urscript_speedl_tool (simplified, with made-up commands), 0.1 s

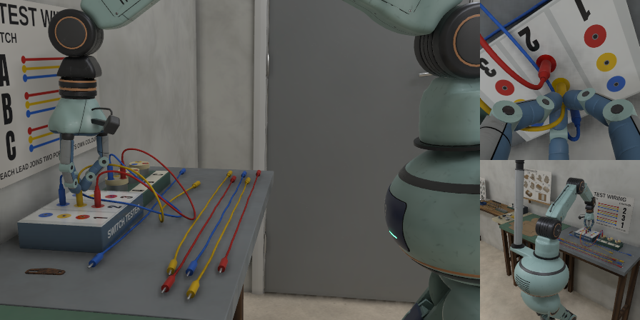R -276 224 821, -5 100 1, -93 -5 -37, 0, tips 0 -6 146, 9 7 146, -6 2 145. Base. Camera 308, 0 22 98, 100 0 0

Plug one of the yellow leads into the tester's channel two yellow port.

speedl(in_tool([0.001, -0.005, 0.018, 0.00, 0.00, 0.00]), a=5)
rq_move(255)
set_thumb([0.000, -0.024, 0.006])
set_index([0.019, 0.014, 0.010])
set_middle([-0.028, 0.011, 0.015])
set_base([0.000, 0.000, 0.00])
